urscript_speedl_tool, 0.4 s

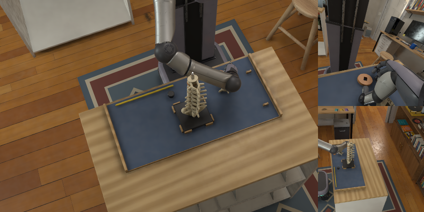R 154 1665 943, -38 89 25, 54 -1 84, 26, tips 13 13 91, 13 65 91, 5 37 62, -8 33 55. Base. Camera 2475, -7 90 43, 100 7 0

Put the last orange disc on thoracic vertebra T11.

speedl(in_tool([0.002, 0.000, 0.034, 0.00, 0.00, 0.00]), a=5)
rq_move(173)
set_thumb([0.000, 0.000, 0.000])
set_index([0.000, 0.000, 0.000])
set_middle([0.000, 0.000, 0.000])
set_ring([0.000, 0.000, 0.000])
set_base([0.000, 0.000, 0.000])
